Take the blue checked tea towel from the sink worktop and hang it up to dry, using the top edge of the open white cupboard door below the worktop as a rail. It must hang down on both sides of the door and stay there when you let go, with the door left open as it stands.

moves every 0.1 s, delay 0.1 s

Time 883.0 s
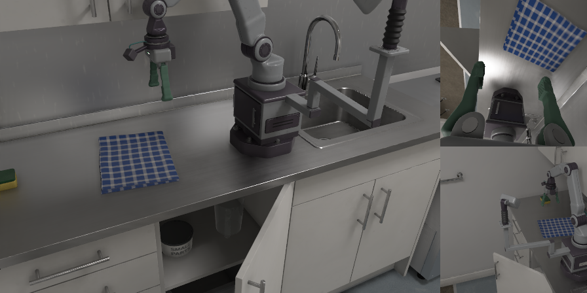C530 R458611512500600500456500590100

hold
R498504500
R493511500500502500500
R487520501500503500500
R482529501500504500500
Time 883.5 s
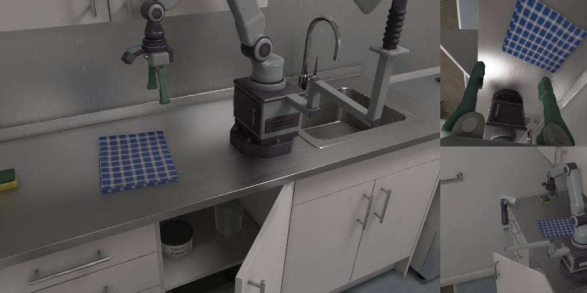C530 R456615512500600500458500591100

R479537500500505500500
R478541500500506500500
R479543500500506501500
R480544500500505501500
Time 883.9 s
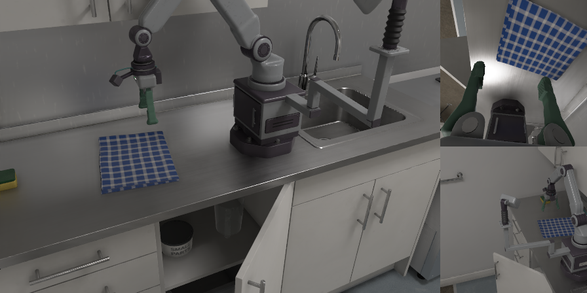C530 R447631512501600500465500594100

R482545501500504501500
R484546500500504501500
R486544500500504501500
R488540500500503500500
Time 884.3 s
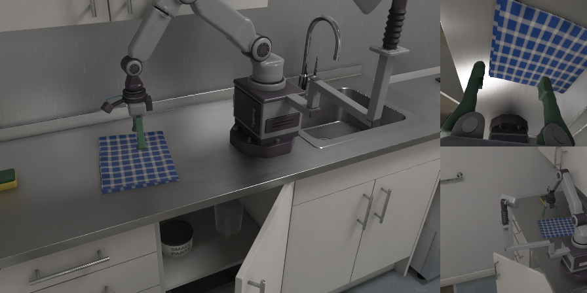C530 R439652512500600501471500596100

R491532500499502500500
R494523500499502501500
R497513500
hold
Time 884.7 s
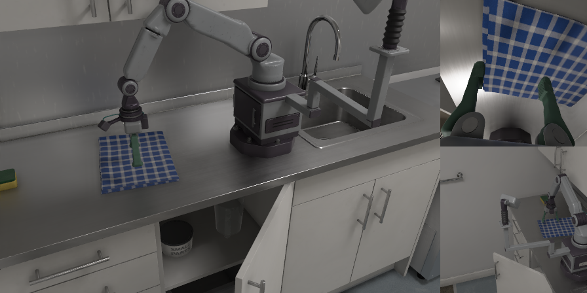C530 R436664512500600500475500597100

hold
R501501500
R501508501
R502516502
R502523503
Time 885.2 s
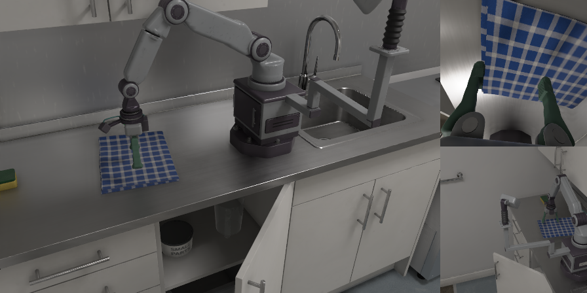C530 R436666512500600500475500597100

R501526503
R501522502
R500516500
R500508500
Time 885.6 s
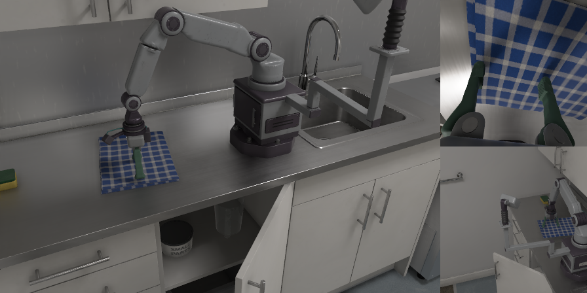C530 R437676513500600500475500597100

hold
hold
hold
R500502500
R500504500
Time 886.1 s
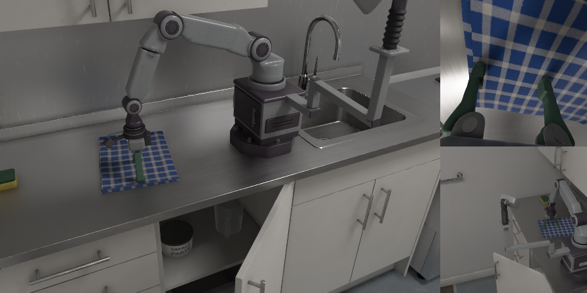C530 R437678513500600500475500597100

hold
hold
R500503500501500500490
R500503500501500500490
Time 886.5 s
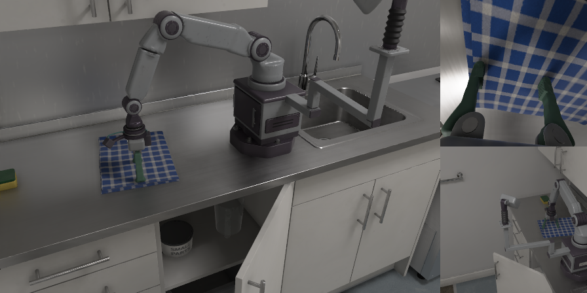C530 R437679513500600499475501597100

R500503500501499500490
R501504501501499500490
R501504501501499500490
R501505502501499500490
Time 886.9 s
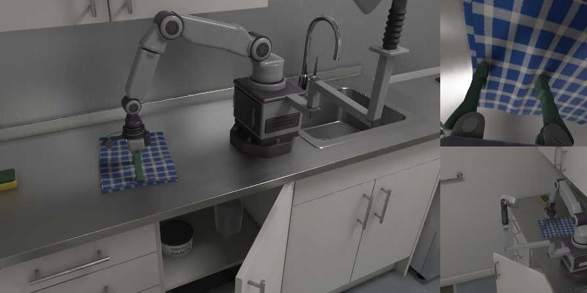C530 R436678513500600499474501597084

R501505502501499500490
R502505502501499500490
R502505501501499500490
R502506501501500499490
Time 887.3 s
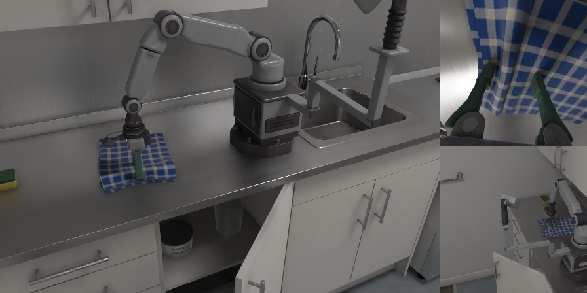C530 R436678513500600499473501596067

R502506501501500499490
R502506502502499500490
R502506502502499500490
R501506502501499500490
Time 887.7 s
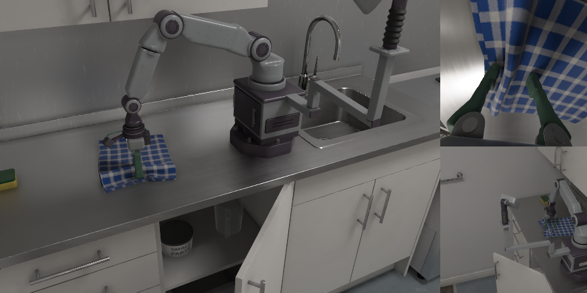C530 R436678513500600499472501596050

R501506502501499500490
R502506502501499500490
R502506502501499499490
R502504502502499499490
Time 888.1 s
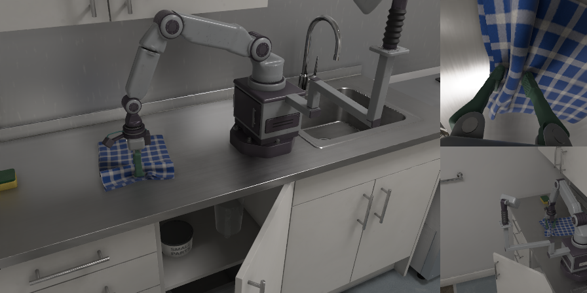C530 R436678513499600499471501596032

R503496501502500500490
R504485499501500500490
R504471497500500500491
R505463497500500500494
